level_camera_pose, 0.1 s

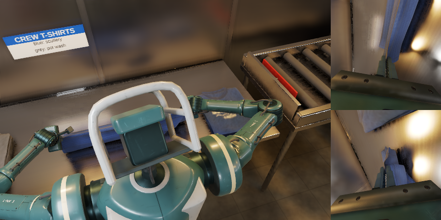R 72 946 899, -17 79 60, 21 62 -76, 4. L -538 953 734, -15 79 59, 20 61 -77, 4. Base. Camera 1925, -3 72 69, 100 4 0
R518737475483579560521562424004 L366738434485579559520561423004 B500500500

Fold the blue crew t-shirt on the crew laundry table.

R519738472484579560520562424006 L366740433485579559519561423000
